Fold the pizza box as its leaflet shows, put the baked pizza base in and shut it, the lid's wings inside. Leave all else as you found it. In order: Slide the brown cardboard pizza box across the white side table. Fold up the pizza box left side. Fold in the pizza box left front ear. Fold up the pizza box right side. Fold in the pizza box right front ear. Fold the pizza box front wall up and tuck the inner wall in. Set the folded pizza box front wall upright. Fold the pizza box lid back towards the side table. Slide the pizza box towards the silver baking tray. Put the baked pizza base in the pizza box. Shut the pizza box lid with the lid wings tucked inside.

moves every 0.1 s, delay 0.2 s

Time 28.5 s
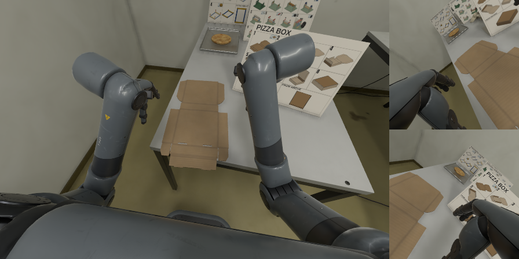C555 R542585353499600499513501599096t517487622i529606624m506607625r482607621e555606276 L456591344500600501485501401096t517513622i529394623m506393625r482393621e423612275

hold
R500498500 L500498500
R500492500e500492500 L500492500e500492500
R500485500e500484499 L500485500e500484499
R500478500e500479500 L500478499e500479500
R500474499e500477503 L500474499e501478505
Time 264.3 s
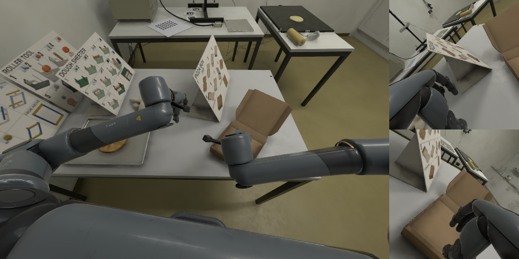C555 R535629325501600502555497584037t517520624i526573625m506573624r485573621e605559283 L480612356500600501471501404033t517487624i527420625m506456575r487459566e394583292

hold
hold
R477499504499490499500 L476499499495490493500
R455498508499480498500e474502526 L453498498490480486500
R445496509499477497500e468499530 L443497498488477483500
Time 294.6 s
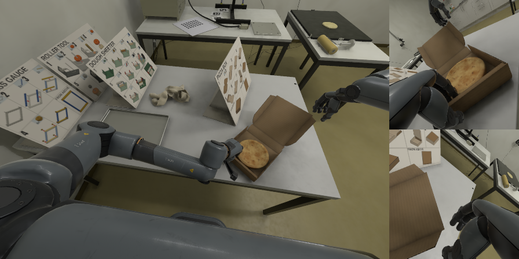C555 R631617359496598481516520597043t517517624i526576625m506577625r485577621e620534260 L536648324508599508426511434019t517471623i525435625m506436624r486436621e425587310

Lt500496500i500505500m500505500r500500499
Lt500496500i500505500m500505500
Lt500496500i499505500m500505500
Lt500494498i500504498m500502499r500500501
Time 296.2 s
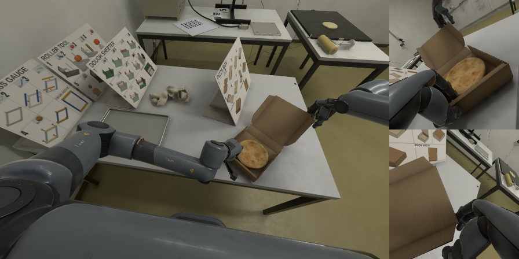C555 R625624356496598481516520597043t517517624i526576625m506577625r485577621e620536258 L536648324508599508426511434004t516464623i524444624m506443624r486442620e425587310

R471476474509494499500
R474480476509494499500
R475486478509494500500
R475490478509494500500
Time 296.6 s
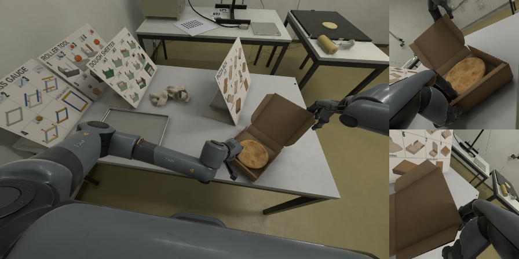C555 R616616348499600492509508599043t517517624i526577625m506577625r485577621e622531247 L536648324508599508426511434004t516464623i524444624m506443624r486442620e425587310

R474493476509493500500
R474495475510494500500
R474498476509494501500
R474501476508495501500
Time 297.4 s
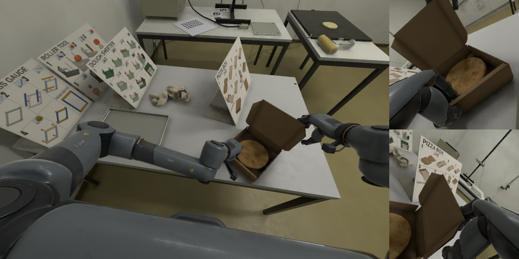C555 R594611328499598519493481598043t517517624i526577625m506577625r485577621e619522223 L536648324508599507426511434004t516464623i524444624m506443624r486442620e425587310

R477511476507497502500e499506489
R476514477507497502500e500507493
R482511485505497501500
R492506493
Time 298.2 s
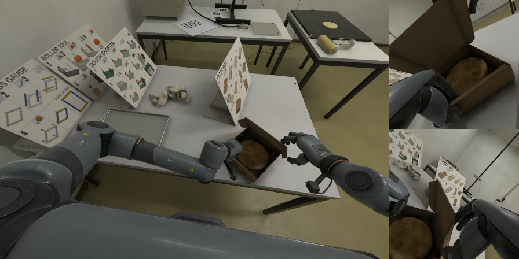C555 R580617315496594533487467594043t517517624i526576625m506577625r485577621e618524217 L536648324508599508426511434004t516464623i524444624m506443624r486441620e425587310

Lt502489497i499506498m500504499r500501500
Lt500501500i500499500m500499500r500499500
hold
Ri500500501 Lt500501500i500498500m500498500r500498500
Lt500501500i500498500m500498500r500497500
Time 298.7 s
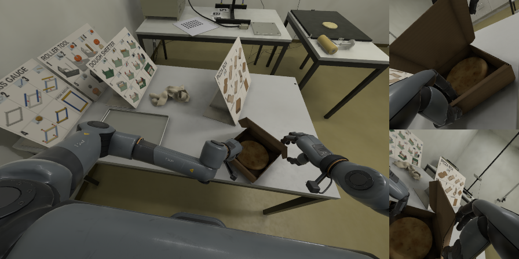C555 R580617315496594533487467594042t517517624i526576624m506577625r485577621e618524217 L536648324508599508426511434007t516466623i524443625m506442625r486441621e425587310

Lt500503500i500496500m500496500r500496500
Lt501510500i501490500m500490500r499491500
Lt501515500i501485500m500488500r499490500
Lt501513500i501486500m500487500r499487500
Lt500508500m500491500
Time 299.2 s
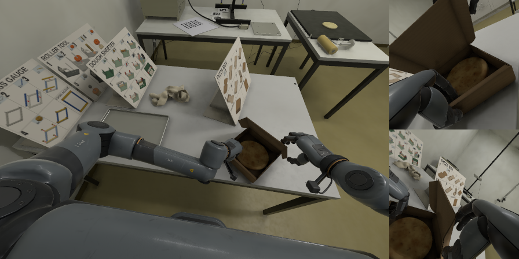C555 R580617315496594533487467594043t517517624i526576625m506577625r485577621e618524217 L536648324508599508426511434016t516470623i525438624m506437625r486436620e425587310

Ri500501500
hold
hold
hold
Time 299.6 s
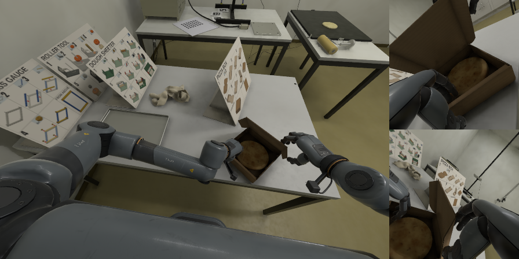C555 R580617315496594533487467594043t517517624i526577625m506577625r485577621e618524217 L536648324508599508426511434042t517483623i526424625m506424625r485423620e425587310

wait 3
L500499500
Ri500499499 L499485500500501500500
L497465501500503500500
L494455504501509499500e485470514
L491453509501517497500e477459515
L489454512501521496500e474453512
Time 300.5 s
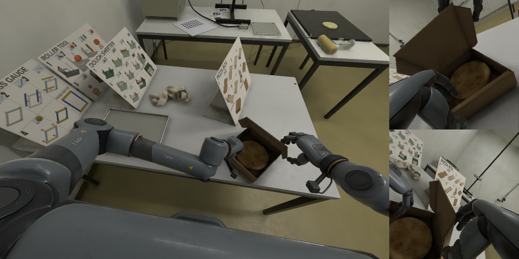C555 R580617315496594533487467594043t517517624i526576624m506577625r485577621e618524217 L536641324509599508425512435042t517483623i526424625m506424625r485423620e423584311

Ri500500501 L489454514501522496500e476448510
L490454516502523496500e480440508
L491455517502524496500e487434506
L495464518501520496500e495441505
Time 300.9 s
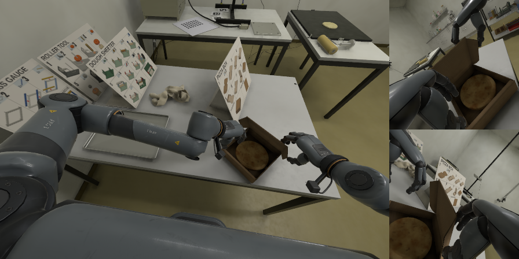C555 R580617315496594533487467594043t517517624i526577624m506577625r485577621e618523217 L531618329517598506409518463042t517483623i526424625m506424625r485423620e411558318

Ri500499500 L501477518500514496500e506454504
L505485518499512497500e514460505
L505488519500511497500e517465504
L507488521501510497500e514483504
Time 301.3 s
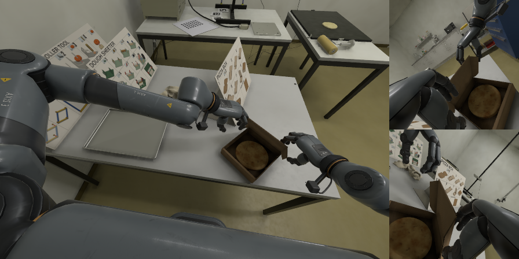C555 R580617315496594533487467594043t517517624i526577625m506577625r485577621e618524218 L530606336523597503404523487042t517483623i526424625m506424625r485423620e411541319

L510486524500511497500e510512506
L512487526499514496500e512532508
R499500500 L512494523499514495500e516535508
R499497498 L513508513500511496500
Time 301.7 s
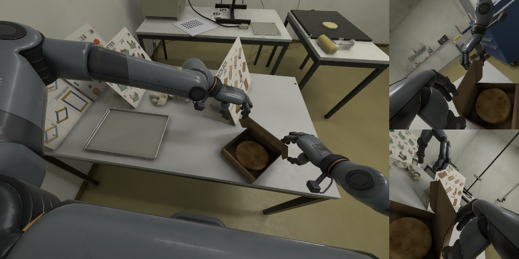C555 R580617315496594533487467594043t517517624i526576625m506577625r485577621e618524217 L534600345528596500404528503042t517483623i526424625m506424625r485423620e416535321

R499494496 L514519506500507497500
R498493495501500500500 L513522503500505498500
R497494495 L511524503500504498500
R497494496500501500500i500500499 L510525503500503499500
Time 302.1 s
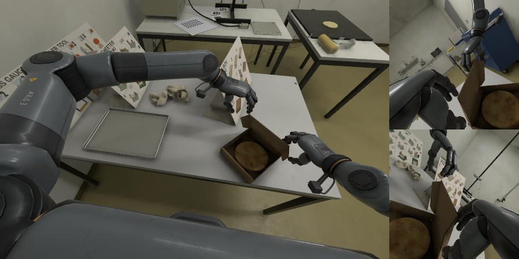C555 R580615314496594533487467594043t517517624i526576625m506577625r485577621e617523215 L540602351533594493408534519042t517483623i526424625m506424625r485423620e424548324

R498495497 L508522502
L504512500
R499499499i500501500 L501504499
Ri500500501 Li500499500
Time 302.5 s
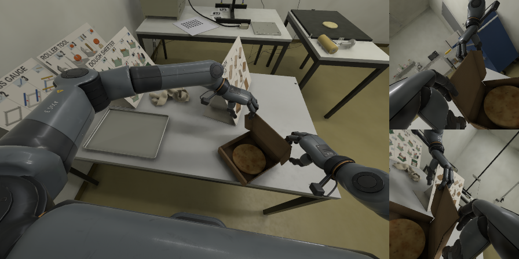C555 R579613313496594533488467594042t517517624i526576624m506577625r485577621e616522211 L545612352534594491409535523042t517483623i526424625m506424625r485423620e430556324

hold
Re502497503 Le501496500
R500501500
Re504494509 Le502495500
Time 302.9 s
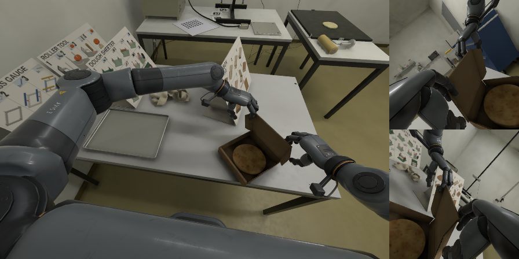C555 R579612313496594533488467594043t517517624i526576625m506577625r485577621e616522211 L545613352534594492409535523043t517483623i526424625m506424625r485423620e431557324

Re505492511 L500502500e502494499
Re506489515 Le503493499
Re507488517 Le504493499
Re507488519 Le504492498
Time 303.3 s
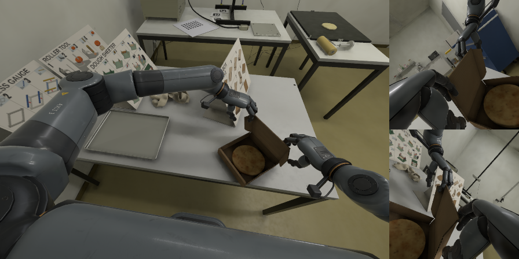C555 R579616313496594533488466593043t517517624i526576625m506577625r485577621e617523215 L545616352534594492409535523043t517483623i526423625m506423625r485423620e431558324

Re507487520 Le505491498
Re506488520 Le505491498
Re505489519 Lm500500499e505492498
R500500500i500500499e504490517 Le504492498
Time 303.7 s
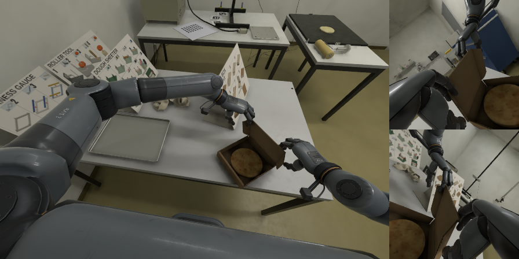C555 R579624313496594533488466593043t517517624i526576625m506577625r485577621e620525222 L545624352534594492409535523043t517483623i526423625m506423625r485423620e433563323

Re503491515 L500500500i500501501e504493498
Re502494511 Le503495498
R500499500
R500499500e501498502 Lm500500501e501498500
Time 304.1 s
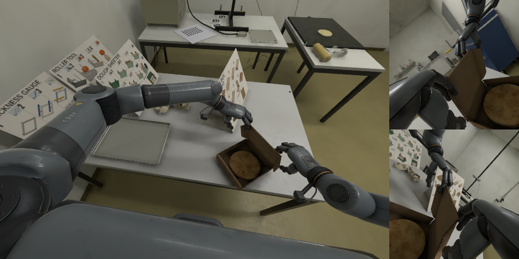C555 R579631313496594533488466593043t517517624i526576624m506577625r485577621e622528230 L545631352534594492409535523043t517483623i526423625m506423624r485423620e434567322

Ri500500501
L500500500i500502499
hold
hold
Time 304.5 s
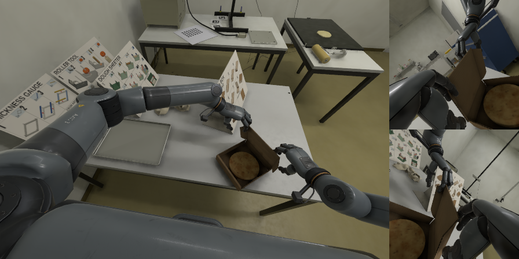C555 R579633313496594533488466593043t517517624i526576624m506577625r485577621e622529232 L545633352534594492409535523043t517483623i526423626m506423624r485423620e435568322

L500486500
L501472500
L500466500
L499471499i500499500e494482504
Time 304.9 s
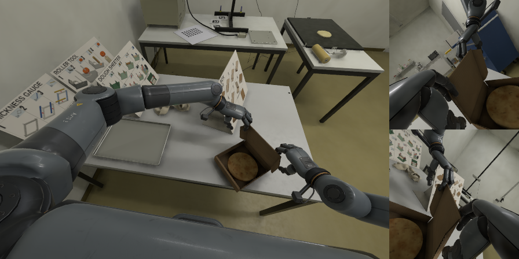C555 R579633313496594533488467594043t517517624i526576625m506577625r485577621e622529231 L545629352534594492409535523042t517483623i526425625m506424625r485423620e434567322

L500482500
L500494500
hold
hold
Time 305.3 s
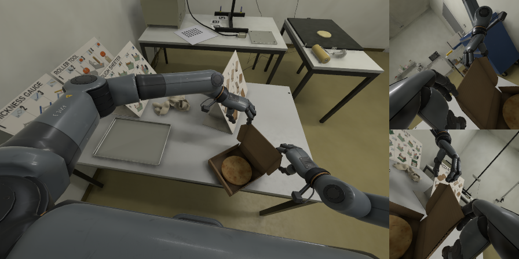C555 R579633313496594533488466593043t517517624i526576625m506577625r485577621e622529232 L545620352534594492409535523043t517483623i526424625m506424625r485423620e432560324

L481497490t500497500i500502500m500503500r500502500
L463496479500499500500i500501500m500501500r500505500
L459504472500494502500t501489498i500506499m500503499e455480490
L466514470500490504500t500499500i500500501m500501500e466471492
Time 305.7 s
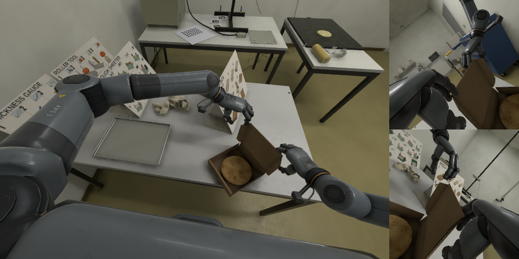C555 R579633313496594533488467594043t517517624i526576625m506577625r485577621e621529231 L539619349534594492409535523041t517482624i526425625m506425625r485424621e428559323

L478515476500491504500t500493499i500504500m500503500e481473496
L489513483500493504500t499503501i500500501m500501500e495477500
L493510489500493504500i500501500m500501500e501476502
Re500500500 L492510491500493503500e502480501
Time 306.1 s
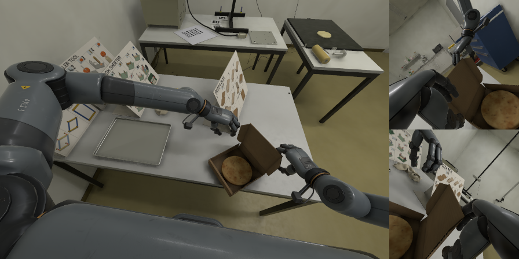C555 R579633313496594533488467594043t517517624i526576625m506577625r485577621e623529232 L527624339530595496405530511032t517476623i526428625m506427624r485428620e414549320

L492510487499495502500t500502500
L492510484499495502500
L489516482500490504500
L486522480500486505500
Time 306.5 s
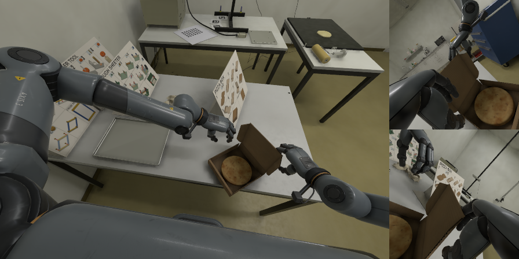C555 R579633313496594533488467594043t517517624i526576625m506577625r485577621e622529232 L524628334526597498403526503035t516479623i526428625m506427624r485428620e413543320

L487526479500484505500
L493535478500480505500e490563465
L500542479500477505500
L506547480500476505500
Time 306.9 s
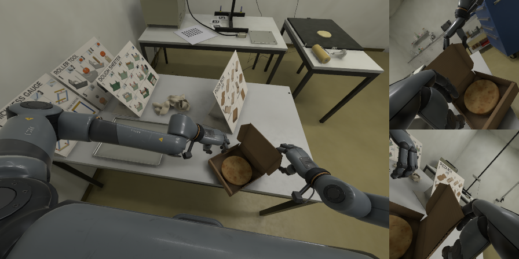C555 R579633313496594533488467594043t517517624i526576625m506577625r485577621e622529232 L518638325518598502403518482035t516479623i526428625m506427624r485428620e402567309

L507541485500480504500
L505523492500489502500
hold
hold
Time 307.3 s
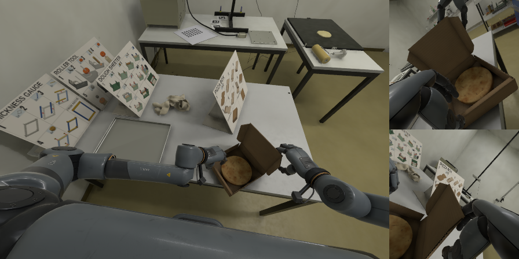C555 R579633313496594533488467594043t517517624i526576625m506577625r485577621e622529232 L519656318511599505413512452035t517479623i526428625m506427624r485428620e405593293

L500500500
L500505500t500496500i500504500m500504500r500503500
L500518500500500500500t501495500m500501500r500504500
L499527500500499500500t500499500i500502500r500500501
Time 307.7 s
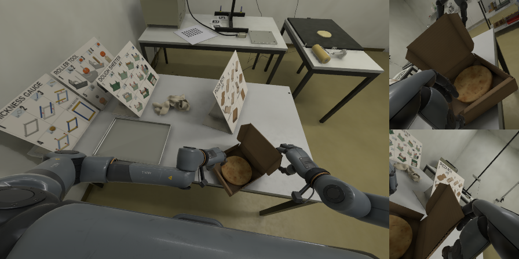C555 R579633313496594533488467594043t517517624i526576625m506577625r485577621e622529232 L520657318510599505413512452035t517479623i526428625m506428624r485428620e406595291

L499526500t500499500i500503499m500501500r500501501
L500519500t501491498i499507498m500504499r500501500
L499509500t500499500i500501500m500503500
Lt500495499i500502500m500501500
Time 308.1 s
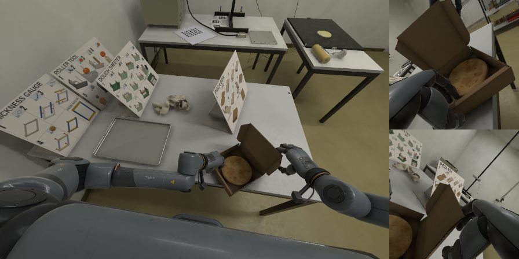C555 R579633313496594533488467594043t517517624i526576625m506577625r485577621e622529232 L519667318510599506414511451029t517476623i525432624m506430624r485430621e408599288

L500500500t499504501i500496501
hold
Lt500499501i500503500m500504500r500504500
Lt500496500
Lt500495500m500504500r500504500
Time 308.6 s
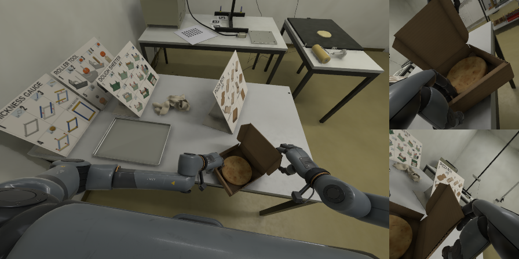C555 R579633313496594533488467594043t517517624i526576625m506577625r485577621e622529232 L519669318510599506414512451025t517474623i525433625m506432624r485431621e408600287

Lt500496500i500504500m500504500r500504500
Lt500496500i500504500m500504500r500504500
Lt500496500i500504500m500504500r500504500
Lt500496500i500504500m500505500r500504500
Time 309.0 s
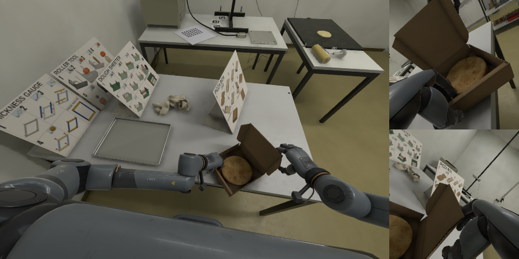C555 R579633313496594533488467594043t517517624i526576625m506577625r485577621e622529232 L519668318510599506414512451016t517469623i525437624m506436624r486436621e408600287

Lt500496500i500499500m500505500r500504500
Lt500496500i500499500m500505500r500505500
Lt501493498i500504499m500501499
Lt502483493i499511496m500504497r500503499
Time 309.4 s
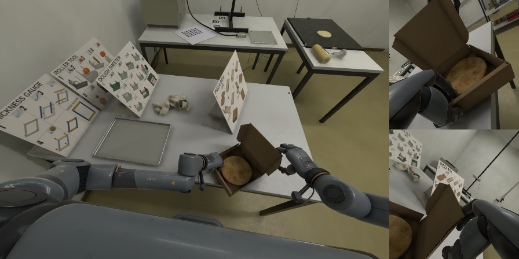C555 R579633313496594533488467594043t517517624i526576625m506577625r485577621e622529232 L519668318510599506414512451008t517466624i525440625m506442625r486441621e408600287

Lt503473488i499516494m500506496r500505498
Lm500507496
Lt504474489m500507497
hold
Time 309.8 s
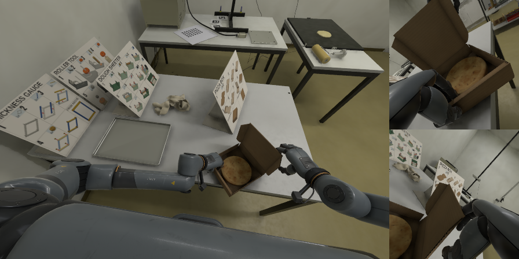C555 R579633313496594533488467594043t517517624i526576625m506577625r485577621e622529232 L519669318510599506414512451004t516463623i524443624m506442624r486442621e408600287

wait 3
R508499504499501500500 L511499503500498500500
R516498509497502500500 L521499506500496500500e520508506
R520498512497503500500 L526499508500495500500e525509506
R520498511497503500500 L526499508500495500500
R520497510497503500500 L526499507500495500500
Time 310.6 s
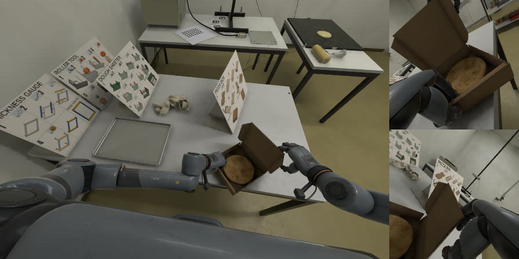C555 R582632315497595531490468594043t517517624i526576625m506577625r485577621e622528231 L524668319510599506415512449004t517463623i524443624m506442624r486442621e413602288

R519497510497502500500 L525499507500495500500
R520498510497502500500i500500499 L525499507501495500500
R520498510498503500500 L526499508501495500500
R521498510497503500500 L526499508500494499500
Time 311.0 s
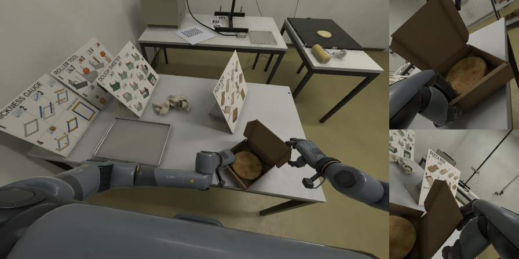C555 R591632319497596527494473596043t517517624i526576625m506577625r485577621e622527230 L535668322509599506419511443004t517463623i524443624m506442624r486442621e424606289

R517498508498502499500 L524499507500495499500
R501502497501499499500 L514499504500497500500
R485507485504497500500 L504499501
R478511480506496500500
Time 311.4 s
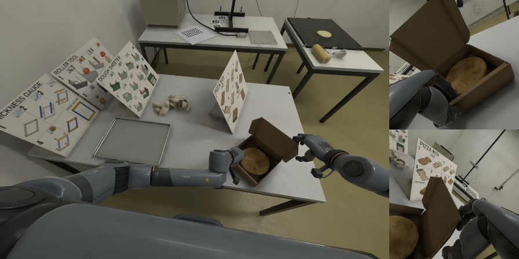C555 R599631323499597523497477597043t517517624i526577624m506577625r485577621e621527230 L546668326509599507423511437004t517463623i524443624m506442624r486442621e436608289

R477515479507496500500i500499501
R478519481507497501500
R482519484505498501500i500498501e504514510
R494508494i500498500
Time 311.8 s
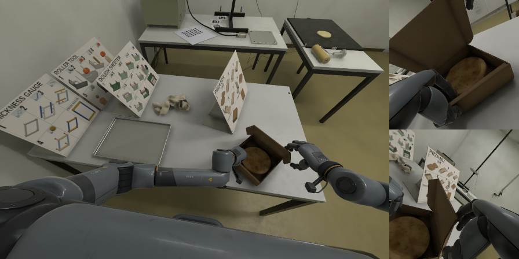C555 R592635316498595531492469595043t517517624i526577624m506577625r485577621e622529231 L547668326509599507424511436004t517463623i524443624m506442624r486442621e437608289

R505495503498500500500
R509488509497500499500
R509489508497501500500
R506494506498501500500
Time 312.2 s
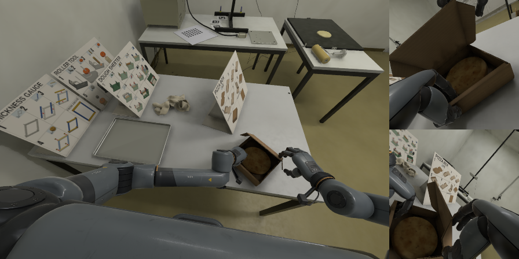C555 R588639313496594534491465593043t517517624i526576625m506577625r485577621e623532233 L547669326509599507424511436004t517463623i524443624m506442624r486442621e437608289

hold
Ri500499499 Lr500506497
hold
hold
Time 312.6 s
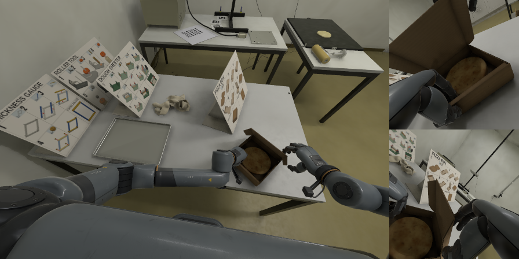C555 R591636316497595532492468594043t517517624i526576625m506577625r485577621e622530231 L547669326509599507424511436004t517463623i524443624m506442624r486442621e437608289

hold
Lr500505498
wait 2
Ri500500501 Lt502487496i499507498m500503499r500502499
Lt500501500i500501500m500501500r500501500
Li500499500m500499500r500499500
Lt500501500i500498500m500498500r500498500
Lt500501500i500498500m500497500r500497500
Lt500502500i500497500m500497500r500497500
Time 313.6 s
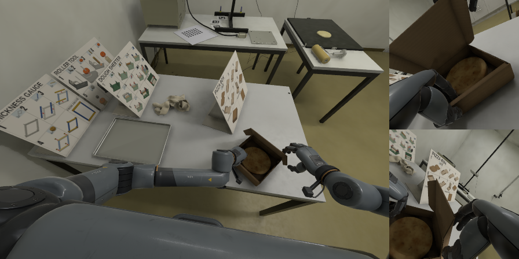C555 R591636316497595532492468594043t517517624i526576625m506577625r485577621e622530231 L547669326509599507424511436007t516466624i524442624m506442624r486442621e437608289

Lt500509500i501491500m500492500r499492500
Ri500500499 Lt500514500i501486500m500487500r499491500
Lt500514500i501486500m500487500r499487500
Lm500491500r499490500
